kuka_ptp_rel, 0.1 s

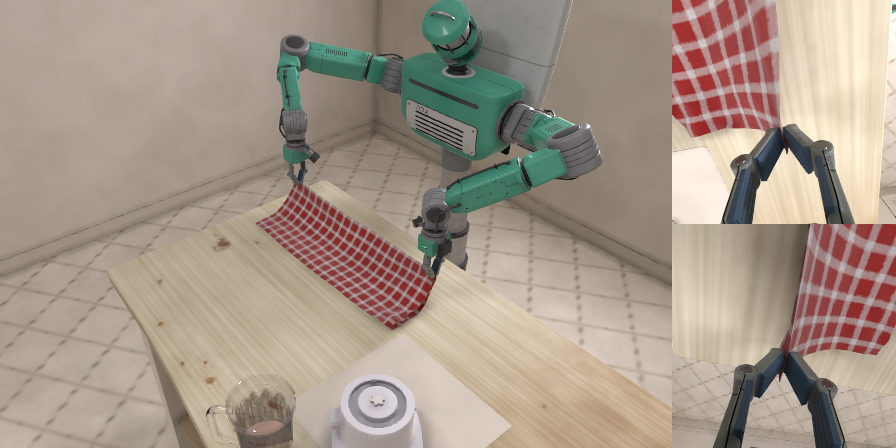R joints 109 49 60 112 -85 -71 -30, 468 -288 1016, 1 -1 -100, 100 0 1, 3. L joints 123 46 40 110 -73 -61 -41, 467 332 1014, -4 0 -100, -100 0 4, 3. Torso joints 421. Base. Camera 1409 1129 2040, -50 -64 -58, -78 62 -2

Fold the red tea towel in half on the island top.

R: PTP_REL {A1 -0.48, A2 0.69, A3 -0.83, A4 1.95, A5 -1.68, A6 0.84, A7 1.61}
R: GRIP(0.4)
L: PTP_REL {A1 -0.67, A2 0.48, A3 -0.46, A4 1.40, A5 -1.29, A6 0.42, A7 1.22}
L: GRIP(0.1)
SET_torso({t1 -1.1})
